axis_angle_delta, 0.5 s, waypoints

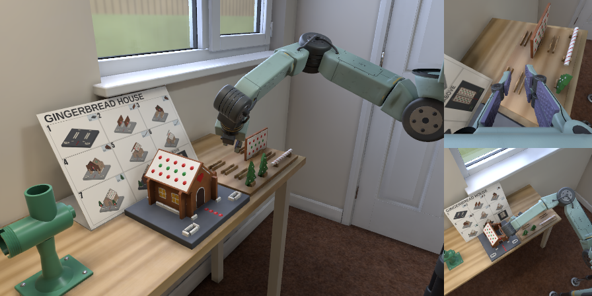R 700 195 122, 44 -58 -68, -87 -46 -17, 26. Base. Camera 154 910 475, 59 -72 -38, -77 -63 0

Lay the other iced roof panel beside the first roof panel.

position: 2.6 -9.1 -3.9; rotation: -0.43 0.24 -0.87 28.7
